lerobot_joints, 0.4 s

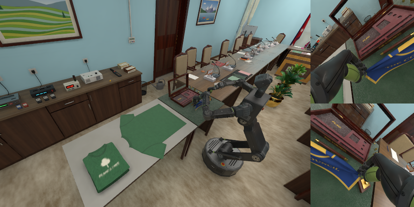R joints 83 41 -89 104 -131 72 -111, 547 -143 137, 1 0 -100, 100 1 1, 0, tips 14 42 125, 23 52 126, 6 49 126, -13 47 122, -28 49 109. L joints 63 42 -63 106 42 -81 56, 546 176 136, 1 0 -100, -100 -1 -1, 0, tips 14 -35 123, 21 -47 124, 5 -44 124, -13 -47 122, -28 -49 109. Torso joints 379. Base. Camera -81 1468 1147, 58 -53 -62, -66 -75 4
{"right_j1.pos": 82.5, "right_j2.pos": 41.0, "right_j3.pos": -88.6, "right_j4.pos": 104.4, "right_j5.pos": -131.0, "right_j6.pos": 72.5, "right_j7.pos": -110.8, "right_grip.pos": 0, "right_thumb_x.pos": 14.3, "right_thumb_y.pos": 41.8, "right_thumb_z.pos": 124.7, "right_index_x.pos": 22.5, "right_index_y.pos": 51.6, "right_index_z.pos": 126.1, "right_middle_x.pos": 5.8, "right_middle_y.pos": 49.1, "right_middle_z.pos": 125.7, "right_ring_x.pos": -12.6, "right_ring_y.pos": 47.3, "right_ring_z.pos": 122.0, "right_little_x.pos": -27.7, "right_little_y.pos": 48.9, "right_little_z.pos": 109.4, "left_j1.pos": 63.0, "left_j2.pos": 42.4, "left_j3.pos": -63.0, "left_j4.pos": 105.7, "left_j5.pos": 41.7, "left_j6.pos": -81.3, "left_j7.pos": 56.2, "left_grip.pos": 0, "left_thumb_x.pos": 14.4, "left_thumb_y.pos": -34.5, "left_thumb_z.pos": 123.1, "left_index_x.pos": 21.0, "left_index_y.pos": -46.5, "left_index_z.pos": 124.4, "left_middle_x.pos": 5.4, "left_middle_y.pos": -44.2, "left_middle_z.pos": 124.0, "left_ring_x.pos": -12.8, "left_ring_y.pos": -46.9, "left_ring_z.pos": 122.0, "left_little_x.pos": -27.9, "left_little_y.pos": -49.2, "left_little_z.pos": 108.7, "t1.pos": 379.2, "forward.pos": 0.0, "left.pos": 0.0, "turn_left.pos": 0.0}

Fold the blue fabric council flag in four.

{"right_j1.pos": 83.0, "right_j2.pos": 38.8, "right_j3.pos": -88.2, "right_j4.pos": 98.6, "right_j5.pos": -129.7, "right_j6.pos": 70.5, "right_j7.pos": -114.1, "right_grip.pos": 0, "right_thumb_x.pos": 19.4, "right_thumb_y.pos": 77.7, "right_thumb_z.pos": 105.5, "right_index_x.pos": 18.4, "right_index_y.pos": 28.7, "right_index_z.pos": 114.8, "right_middle_x.pos": 5.0, "right_middle_y.pos": 38.6, "right_middle_z.pos": 120.4, "right_ring_x.pos": -12.6, "right_ring_y.pos": 47.8, "right_ring_z.pos": 122.0, "right_little_x.pos": -27.6, "right_little_y.pos": 48.9, "right_little_z.pos": 109.4, "left_j1.pos": 64.5, "left_j2.pos": 40.1, "left_j3.pos": -62.7, "left_j4.pos": 100.3, "left_j5.pos": 42.2, "left_j6.pos": -79.9, "left_j7.pos": 53.3, "left_grip.pos": 0, "left_thumb_x.pos": 19.5, "left_thumb_y.pos": -64.5, "left_thumb_z.pos": 109.1, "left_index_x.pos": 18.5, "left_index_y.pos": -28.2, "left_index_z.pos": 114.9, "left_middle_x.pos": 5.1, "left_middle_y.pos": -37.3, "left_middle_z.pos": 120.4, "left_ring_x.pos": -12.8, "left_ring_y.pos": -46.8, "left_ring_z.pos": 122.0, "left_little_x.pos": -27.9, "left_little_y.pos": -49.1, "left_little_z.pos": 108.8, "t1.pos": 379.2, "forward.pos": 0.0, "left.pos": 0.0, "turn_left.pos": 0.0}
